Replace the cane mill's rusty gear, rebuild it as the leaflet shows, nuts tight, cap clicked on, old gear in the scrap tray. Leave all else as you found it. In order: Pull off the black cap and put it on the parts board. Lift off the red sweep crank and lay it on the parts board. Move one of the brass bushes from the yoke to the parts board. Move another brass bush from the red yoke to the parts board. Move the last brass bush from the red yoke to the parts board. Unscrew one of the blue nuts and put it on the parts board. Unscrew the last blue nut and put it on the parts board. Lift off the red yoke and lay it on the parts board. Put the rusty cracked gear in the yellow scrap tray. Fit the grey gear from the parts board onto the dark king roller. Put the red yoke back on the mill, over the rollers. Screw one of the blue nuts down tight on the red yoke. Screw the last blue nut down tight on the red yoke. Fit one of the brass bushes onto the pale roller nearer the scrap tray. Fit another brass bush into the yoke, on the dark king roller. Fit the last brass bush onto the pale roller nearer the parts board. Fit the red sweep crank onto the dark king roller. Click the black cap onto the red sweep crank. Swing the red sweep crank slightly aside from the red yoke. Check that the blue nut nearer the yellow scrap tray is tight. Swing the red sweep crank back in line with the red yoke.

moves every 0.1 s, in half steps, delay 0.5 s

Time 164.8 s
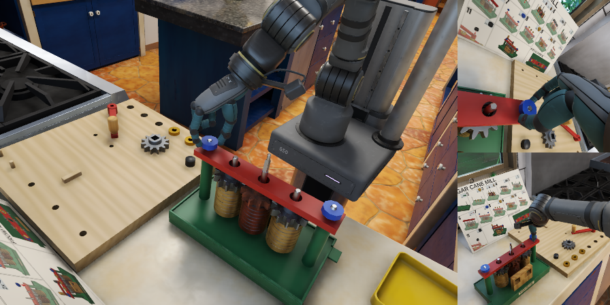C537 R501577357499600502405499469014t514521604i513558605m506538553e573516428

R500498500500438500500
R500500500500430500500
R500500502500418500500
R498500500500408500500
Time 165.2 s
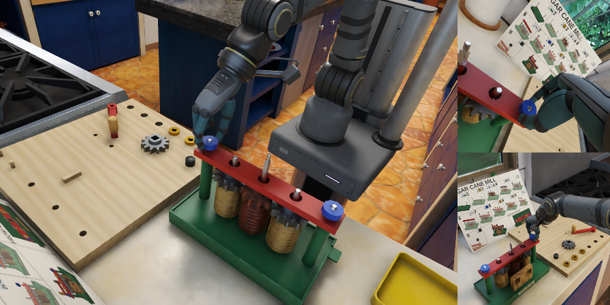C537 R501577358497600501430499428014t514521604i513558605m506538553e573516431

R498498500500402500500
R498498502498402500500t499509498
R498498502498402500500
R498500502500406500500
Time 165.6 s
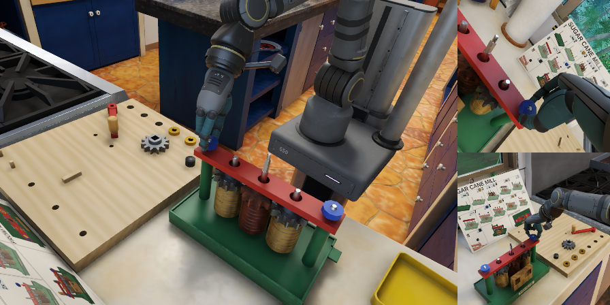C537 R501577358497600500463499407014t514521604i513558605m506538553e570517430

R498500502500414500500
R500500502500422500500
R500500502500426500500
R498500502500444500500
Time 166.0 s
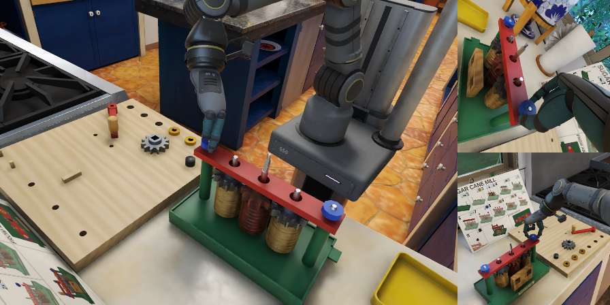C537 R501577358498600498521499402014t514521604i513557605m506538553e559521426

R498500500500468500500
hold
hold
hold
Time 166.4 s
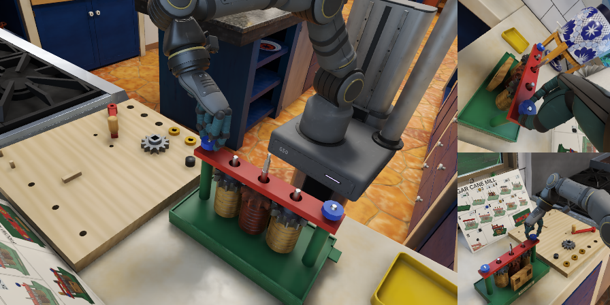C537 R500577358499600497567499426014t513521604i513557605m506538553e547529420

hold
R500498502
hold
R498496500
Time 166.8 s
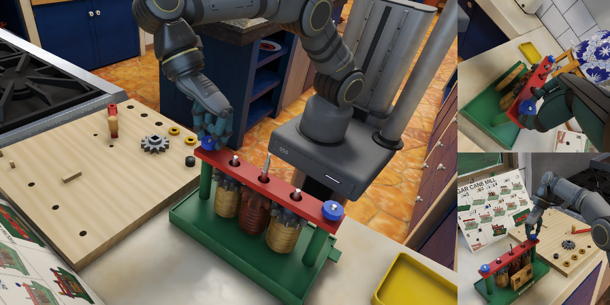C537 R500577358499600497580499441014t513521604i513557605m506538553e541535416

R498496500
hold
R500500502
hold
hold
R498498500
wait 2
